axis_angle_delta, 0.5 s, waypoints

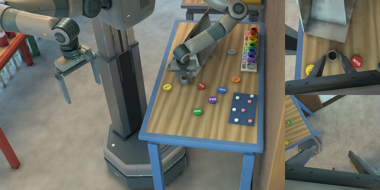R 410 -533 458, 0 0 -100, 0 -100 0, 128. L 303 114 30, -23 27 -93, 76 65 0, 54. Base. Camera 1394 -998 1356, -59 44 -67, 67 73 -11

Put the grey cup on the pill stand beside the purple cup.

right position: 0.0 0.0 0.0; rotation: -0.83 -0.49 0.26 0.1
left position: 0.0 0.1 0.0; rotation: -0.29 0.11 0.95 0.5; gripper: 2.9
base: 0.0 0.0 0.0
